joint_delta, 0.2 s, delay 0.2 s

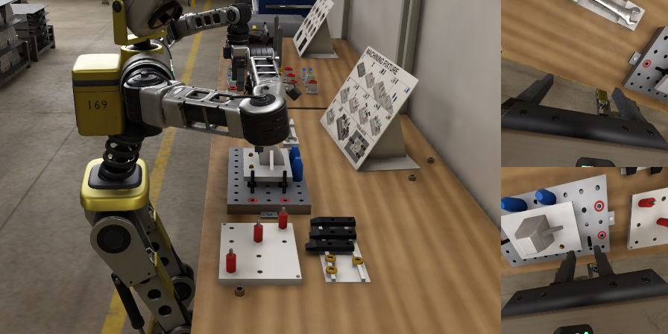R joints 93 46 -79 131 100 -98 91, 310 -139 156, 0 0 -100, -9 -100 0, 34. L joints 89 80 -71 126 101 -105 47, 323 322 181, 0 0 -100, 0 -100 0, 110. Torso joints 431. Base. Camera 73 -1449 690, 15 90 -41, 99 -16 2

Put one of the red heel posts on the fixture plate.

R499498499493500499495500 L499497499496498501498500 B437499531
